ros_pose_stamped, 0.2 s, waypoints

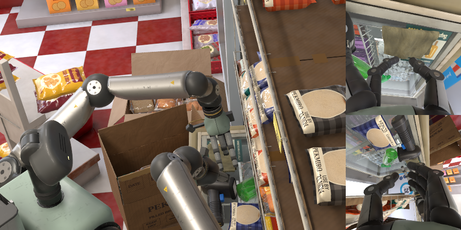R 416 -221 1007, 57 23 -79, -38 93 0, 19, tips 0 -19 145, 23 17 147, 0 18 147, -23 17 147. L 631 -79 884, 12 -14 -98, 69 73 -2, 21, tips 0 22 145, 23 -102 129, 0 -17 147, -23 -104 128. Camera -379 -1018 2109, 52 60 -61, 69 -71 -11
right_pose: {position: {x: 0.4162, y: -0.2213, z: 1.0074}, orientation: {x: -0.183, y: 0.927, z: 0.062, w: 0.321}}
right_gripper: {position: 0.0187}
right_thumb: {thumb_x: 0.0000, thumb_y: -0.0188, thumb_z: 0.1447}
right_index: {index_x: 0.0230, index_y: 0.0167, index_z: 0.1470}
right_middle: {middle_x: 0.0000, middle_y: 0.0175, middle_z: 0.1467}
right_ring: {ring_x: -0.0230, ring_y: 0.0170, ring_z: 0.1470}
left_pose: {position: {x: 0.6307, y: -0.0787, z: 0.8839}, orientation: {x: 0.367, y: 0.926, z: -0.043, w: 0.082}}
left_gripper: {position: 0.0206}
left_thumb: {thumb_x: 0.0000, thumb_y: 0.0215, thumb_z: 0.1449}
left_index: {index_x: 0.0230, index_y: -0.1025, index_z: 0.1288}
left_middle: {middle_x: 0.0000, middle_y: -0.0168, middle_z: 0.1470}
left_ring: {ring_x: -0.0230, ring_y: -0.1038, ring_z: 0.1277}

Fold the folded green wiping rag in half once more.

right_pose: {position: {x: 0.4164, y: -0.2215, z: 1.0073}, orientation: {x: -0.184, y: 0.927, z: 0.062, w: 0.321}}
right_gripper: {position: 0.0190}
right_thumb: {thumb_x: 0.0000, thumb_y: -0.0198, thumb_z: 0.1449}
right_index: {index_x: 0.0230, index_y: 0.0168, index_z: 0.1470}
left_pose: {position: {x: 0.6308, y: -0.0788, z: 0.8838}, orientation: {x: 0.367, y: 0.926, z: -0.043, w: 0.082}}
left_gripper: {position: 0.0161}
left_thumb: {thumb_x: 0.0000, thumb_y: 0.0214, thumb_z: 0.1450}
left_index: {index_x: 0.0230, index_y: -0.1035, index_z: 0.1278}
left_middle: {middle_x: 0.0000, middle_y: -0.0118, middle_z: 0.1470}
left_ring: {ring_x: -0.0230, ring_y: -0.1036, ring_z: 0.1276}
